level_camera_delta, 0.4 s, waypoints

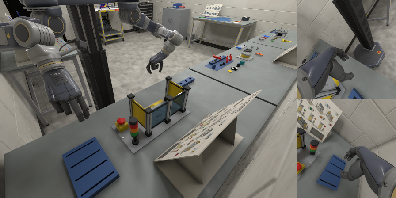R -219 306 318, 0 100 0, 65 0 -76, 45, tips 15 16 124, 24 77 125, 6 77 125, -10 40 66, -21 39 59. L 46 433 844, 0 100 0, 98 0 17, 51, tips 15 -14 125, 24 -79 125, 6 -79 125, -10 -40 66, -22 -39 59. Base. Camera 568, 0 63 78, 100 0 0

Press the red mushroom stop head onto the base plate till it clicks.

done
